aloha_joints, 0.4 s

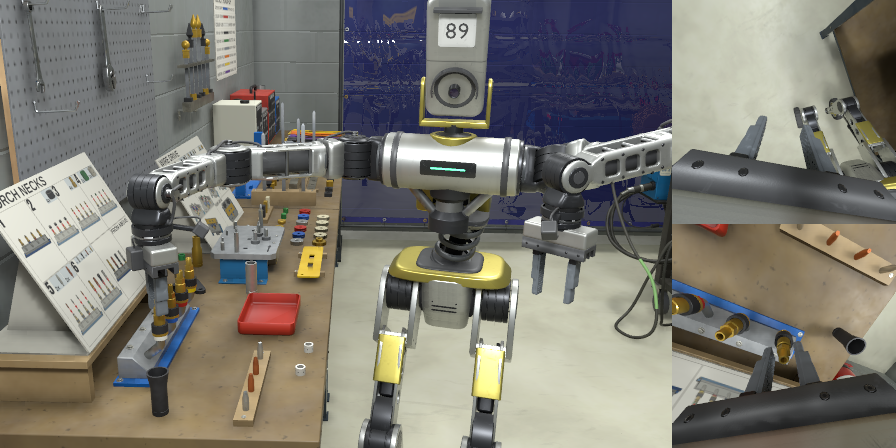R joints 92 51 -90 52 -90 92 -139, 543 -451 137, 0 0 -100, 64 77 0, 27. L joints 127 54 -121 119 -72 80 30, 375 223 182, 0 0 -100, -46 -89 0, 47. Torso joints 377. Base. Camera 1493 156 618, -92 -27 -29, -28 96 1
[2.210, 0.949, -2.113, 2.082, -1.256, 1.400, 0.525, 0.43, 1.600, 0.884, -1.567, 0.913, -1.570, 1.601, -2.419, 0.25, 0.377, 0.000, 0.000, 0.000]

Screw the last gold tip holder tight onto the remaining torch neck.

[2.210, 0.948, -2.113, 2.082, -1.256, 1.400, 0.526, 0.43, 1.600, 0.884, -1.567, 0.913, -1.570, 1.601, -2.417, 0.00, 0.377, 0.000, 0.000, 0.000]
